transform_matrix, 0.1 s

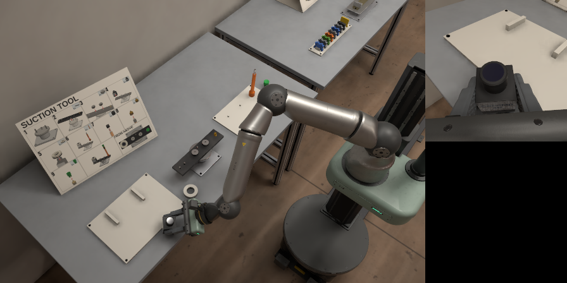R 649 -386 37, 62 -63 -47, -66 -74 13, 44. Base. Camera 971 69 1249, -45 -38 -81, -66 75 1
matrix: 0.431 -0.660 0.616 0.649 -0.232 -0.740 -0.631 -0.386 0.872 0.129 -0.472 0.037; gripper: 0.044
base: 0.000 0.000 0.000

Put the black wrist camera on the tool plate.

matrix: 0.429 -0.666 0.610 0.648 -0.236 -0.735 -0.636 -0.386 0.872 0.129 -0.472 0.044; gripper: 0.033
